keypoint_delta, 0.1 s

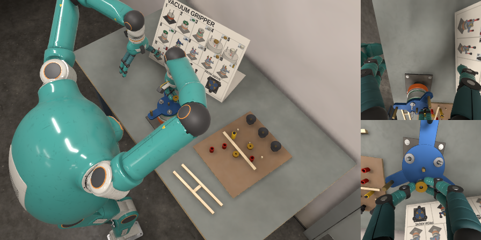R -23 1135 773, -1 100 -1, -71 0 71, 17, tips 0 -19 145, 12 14 146, -12 16 147. L -168 1120 931, -1 100 0, 82 1 57, 126, tips 0 84 140, 12 -83 141, -12 -83 141. Base. Camera 1284, 0 86 51, 100 0 0

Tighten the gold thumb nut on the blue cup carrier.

R500500500497500505503500499t500499500i500500500m500500500 L500500500t500501500i500501500m500500500 B500500500
